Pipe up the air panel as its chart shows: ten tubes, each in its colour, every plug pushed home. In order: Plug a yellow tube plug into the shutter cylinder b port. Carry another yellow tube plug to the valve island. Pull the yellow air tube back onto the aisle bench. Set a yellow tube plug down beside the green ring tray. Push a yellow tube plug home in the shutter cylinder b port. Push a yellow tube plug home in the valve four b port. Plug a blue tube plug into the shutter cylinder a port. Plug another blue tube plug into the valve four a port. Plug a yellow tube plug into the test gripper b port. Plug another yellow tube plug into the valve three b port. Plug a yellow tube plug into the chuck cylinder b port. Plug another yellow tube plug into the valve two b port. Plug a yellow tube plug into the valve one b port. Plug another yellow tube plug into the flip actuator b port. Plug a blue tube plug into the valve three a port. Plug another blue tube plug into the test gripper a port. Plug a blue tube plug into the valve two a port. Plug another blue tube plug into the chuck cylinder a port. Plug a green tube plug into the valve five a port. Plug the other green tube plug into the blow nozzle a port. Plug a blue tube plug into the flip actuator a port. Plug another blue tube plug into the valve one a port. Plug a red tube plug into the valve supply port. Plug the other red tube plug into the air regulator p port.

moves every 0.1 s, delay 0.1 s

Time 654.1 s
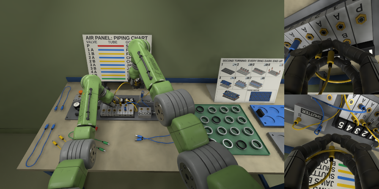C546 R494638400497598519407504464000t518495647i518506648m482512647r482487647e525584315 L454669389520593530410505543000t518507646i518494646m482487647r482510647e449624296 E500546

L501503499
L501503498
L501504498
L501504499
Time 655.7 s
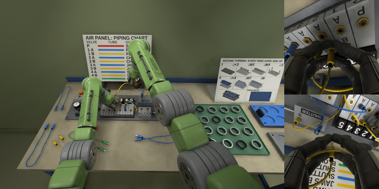C546 R494638400497598519407504464000t518495647i518506648m482512647r482487647e525584315 L454672389520593530410505543000t518507646i518494646m482487646r482510647e449625295 E500546

L501499499t500505500i500494500m500500499r500502499
Lt500509501i500490501m500497500r500506500
Lt500509501m500496500r500506500
Lr500505501
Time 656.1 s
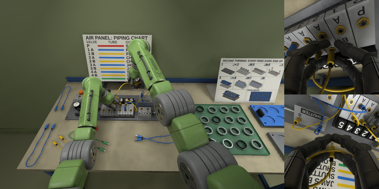C546 R494638400497598519407504464000t518495647i518506648m482512647r482487647e525584315 L454672389520593530410505543009t518513646i518488646m482486646r482513646e449625295 E500546

Lt500502500i500496500r500502500
Li500496500
hold
Li500499500
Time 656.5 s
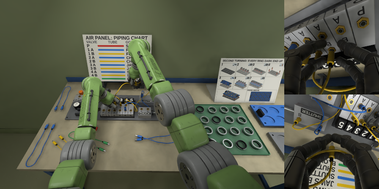C546 R494638400497598519407504464000t518495647i518506648m482512647r482487647e525584315 L454672389520593530410505543018t518517647i518483646m482483646r482516647e449625295 E500546

Li500501500
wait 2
L501498498498500503500
L501496497495499505500
L502495497494499506500
L502496498494499507500
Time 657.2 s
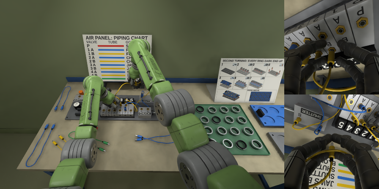C546 R494638400497598519407504464000t518495647i518506648m482512647r482487647e525584315 L454671389517595527410504543017t518517647i518484646m482483646r482516647e450624297 E500546

L502496498493499507500
L501496497493499507500
hold
L501498498
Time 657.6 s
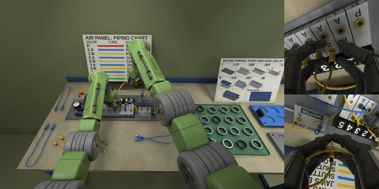C546 R494638400497598519407504464000t518495647i518506648m482512647r482487647e525584315 L454670388507598518409499541017t518517647i518484646m482483646r482516647e452619301 E500546

hold
hold
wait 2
L500499500t500497500i500502500m500502500r500497500
Lt500495500i500504500m500504500r500495500
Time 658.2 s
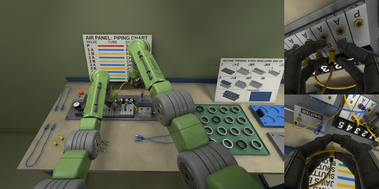C546 R494638400497598519407504464000t518495647i518506648m482512647r482487647e525584315 L454669388506598517409498541017t518517647i518484646m482483646r482516647e452619302 E500546

Lt500495500i500505500m500504500
Lt500495500i500505500m500504500r500495500
Lt500495500i500505500m500505500r500500499
Lt500495500i500505500m500499500r500500499
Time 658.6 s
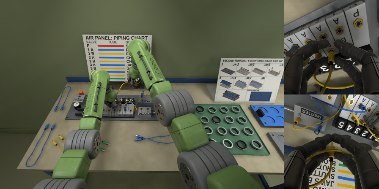C546 R494638400497598519407504464000t518495647i518506648m482512647r482487647e525584315 L453669388506598517409498541007t518511647i518488646m482486647r482513647e452618302 E500546

Lt500495500i500505500m500499500
Lt500495500i500505500
Lt500495500i500505500r500500501
L501501498t500494499i500506499r500500501
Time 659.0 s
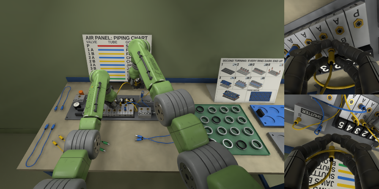C546 R494638400497598519407504464000t518495647i518506648m482512647r482487647e525584315 L453669388506598517409498541000t518506647i518492647m482486647r482514646e452618302 E500546

L501503498t500495499i500508499r500501500
L500505499t500491496i500513494m500511496r500489496
L500505499t500482490i500526485m500524489r500476489
L501505499t500473483i500537474m500535480r500465480
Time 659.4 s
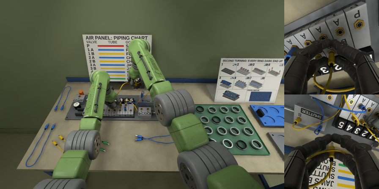C546 R494638400497598519407504464000t518495647i518506648m482512647r482487647e525584315 L453671388506598517409498541000t518504648i518493649m482487646r482513646e452619302 E500546

L501506498t500471481i500539471m500536477r500464477
L501507497
L500509497m500535478
R501500499 L500510497r500465478
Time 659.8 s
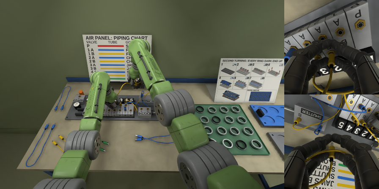C546 R494638400497598519407504464000t518495647i518506648m482512647r482487647e525584315 L453672389506598518409498541000t518503647i518494648m482489645r482511645e452619302 E500546

L500511497
Li500539472
hold
hold
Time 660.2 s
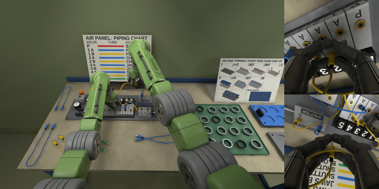C546 R494638400497598519407504464000t518495647i518506648m482512647r482487647e525584316 L453672390506598519409498541000t518503647i518494647m482489645r482511645e452620303 E500546

L501509497
L501507497
L501505497
L501504497
L501502497
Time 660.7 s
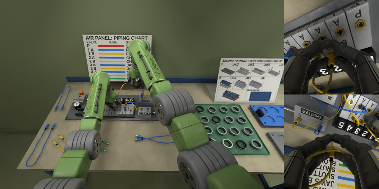C546 R494638400497598519407504464000t518495647i518506648m482512647r482487647e525584315 L454672389506598518409498541000t518503647i518494647m482489645r482511645e452619302 E500546

L501500497
L501498498t500472482
L501497498
hold
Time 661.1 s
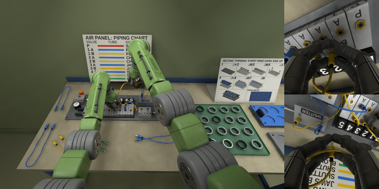C546 R494638400497598519407504464000t518495647i518506648m482512647r482487647e525584315 L454672388506598517409498541000t518503647i518494647m482489645r482511645e452619302 E500546

hold
L501498498
L500499498t500473482
Lt500481488i500529482m500527486r500473486
Lt500499496i500508494m500509496r500491496
L501500498t500511500i500492499m500496501r500504501
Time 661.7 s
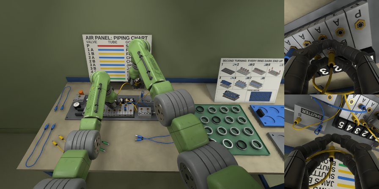C546 R494638400497598519407504464000t518495647i518506648m482512647r482487647e525584315 L454672388506598517409498541000t518504647i518494647m482489646r482511646e452619302 E500546

L501500498t500512500i500490500m500495501r500505501
Lm500495501r500505501
Lt500504500
Lm500499500r500501500
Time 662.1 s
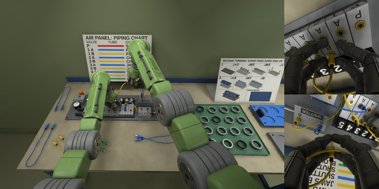C546 R494638400497598519407504464000t518495647i518506648m482512647r482487647e525584315 L454672388506598517409498541013t518516647i518486647m482484647r482516647e452619302 E500546

Li500497500
hold
Li500499500
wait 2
L501496499
L501493498
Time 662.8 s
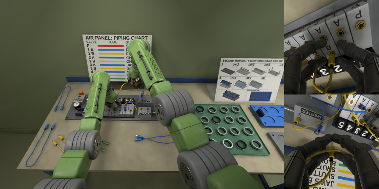C546 R494638400497598519407504464000t518495647i518506648m482512647r482487647e525584315 L454672388506598517409498541017t518516647i518483647m482484647r482517647e452619302 E500546

L501491498501500500500
L501492498
L501492499
L501493499501500499500
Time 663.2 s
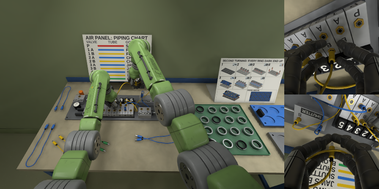C546 R494638400497598519407504464000t518495647i518506648m482512647r482487647e525584315 L454669388506598518409498541017t518516647i518483647m482484647r482517647e452619301 E500546

L501495499
L500498498500500500500
hold
L501499499
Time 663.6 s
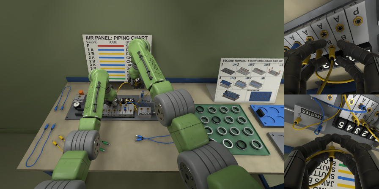C546 R494638400497598519407504464000t518495647i518506648m482512647r482487647e525584315 L454667388507598519409498541017t518516646i518483647m482484647r482517647e452618301 E500546

Lt500497500i500503500m500503500r500497500
Lt500495500i500505500m500505500r500495500
Li500506500m500505500r500495500
Lt500495500i500506500m500505500r500494500
Lt500495500i500506500m500505500r500494500
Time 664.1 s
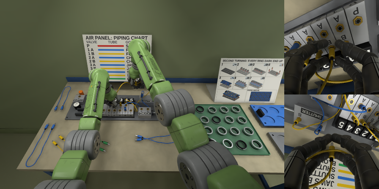C546 R494638400497598519407504464000t518495647i518506648m482512647r482487647e525584315 L454667388507598519409498541008t518512647i518487647m482488647r482513647e452618301 E500546

Lt500495500i500506500m500505500r500494500
Lt500495500i500506500m500501500r500500499
L500501498t500495500i500506499
L500504498t500494500i500507499
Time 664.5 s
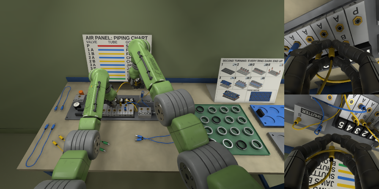C546 R494638400497598519407504464000t518495647i518506648m482512647r482487647e525584315 L454667388507598519409498541000t518507647i518493648m482490648r482510648e452618301 E500546

L500505498t500498499i500505498m500504499r500497499
L500506498t500492496i500513494m500511496r500489496
L500507498m500512496r500488497
L500509497m500511496
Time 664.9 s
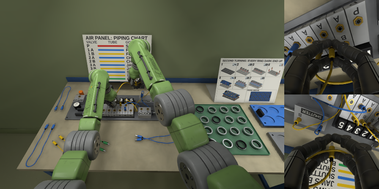C546 R494638400497598519407504464000t518495647i518506648m482512647r482487647e525584315 L454668389507598519409498541000t518506648i518494648m482491647r482510646e452619302 E500546

L500511497
L500512497r500489496
hold
hold
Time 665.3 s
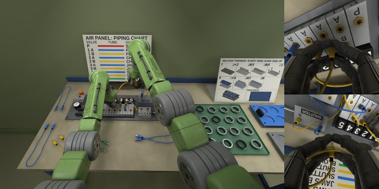C546 R494638400497598519407504464000t518495647i518506648m482512647r482487647e525584316 L454669389507598520409498541000t518505647i518494648m482492647r482509647e452619302 E500546

L500511496
L500512496
L500512496
hold
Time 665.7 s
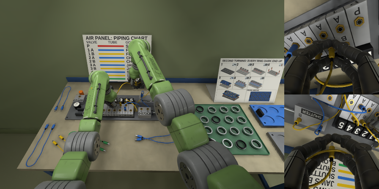C546 R494638400497598519407504464000t518495647i518506648m482512647r482487647e525584316 L454669389507598521409498541000t518505647i518494648m482492646r482510647e452620302 E500546

hold
L500510497
L500508497
L500506497
L500504497
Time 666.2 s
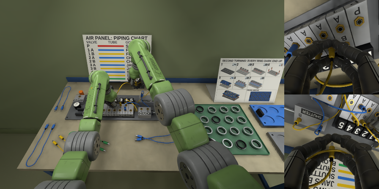C546 R494638400497598519407504464000t518495647i518506648m482512647r482487647e525584316 L454669389507598520409498541000t518505647i518494648m482492646r482510646e452619302 E500546

L500502497
L499500497
L500498497
L500497498
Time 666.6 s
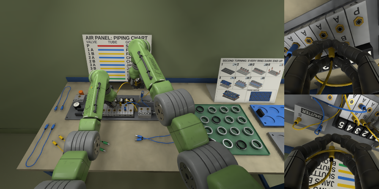C546 R494638400497598519407504464000t518495647i518506648m482512647r482487647e525584315 L454669389507598519409498541000t518505647i518494648m482491647r482509647e452619301 E500546

L500497498t500492496i500513494
L500497498t500491496i500514494m500513495r500488495
Lt500490495i500515493m500514494r500487494
Lt500489495i500517492m500515493r500485493
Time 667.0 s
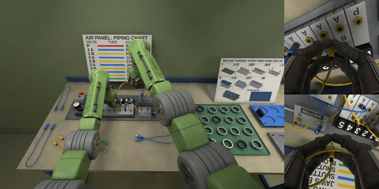C546 R494638399497598519407504464000t518495647i518506648m482512647r482487647e525584314 L454668388507598518409498541000t518505647i518494648m482492647r482509647e452618301 E500546

Lt500488494i500518491m500516492r500484493
Li500519490m500518491r500483492
Lt500487493i500521489m500519490r500482491
Lt500486493i500522489m500520490r500481491
Lt500485492i500523487m500521489r500480489
Lt500484492i500524487m500522488r500479489
Lt500484491i500525486m500523487r500477488
Lt500483491i500526485m500525487r500476487
Lt500482490i500528484m500526486r500475486
Lt500481490i500529483m500527485r500474485
L500499498t500480489i500530482m500528484r500473484
Lt500481489i500529482
Lt500490493i500519488m500518489r500483490
Lt500505498i500500496m500501497r500499497
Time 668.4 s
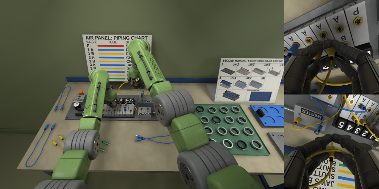C546 R494638399497598519407504464000t518495647i518506648m482512647r482487647e525584314 L454668388507598518409498541000t518504647i518495648m482492647r482508647e452618301 E500546

Lt500514500i500487499m500490500r500510500
L500499498i500486500m500488500r500511500
Lt500509501m500488500r500511501
Lm500495500r500505500
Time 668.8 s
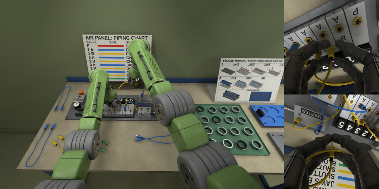C546 R494638400497598519407504464000t518495647i518506648m482512647r482487647e525584315 L453668388507598519409498541014t518516646i518486646m482485646r482515646e452618301 E500546

Lr500501500
Lm500501500
hold
hold
L500497495
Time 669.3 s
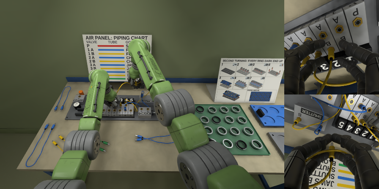C546 R494638400497598519407504464000t518495647i518506648m482512647r482487647e525584315 L453669388507598519409498541022t518519646i518481646m482480646r482519646e452618301 E500546

L498495491501500500500t500496499i500505499m500505499r500495499
L496493487t500499500i500500501m500501500r500499500
L495490485502500499500t500497499i500505499m500505499r500495499
L494488484502500499500t500502501i500498501m500499501r500502501
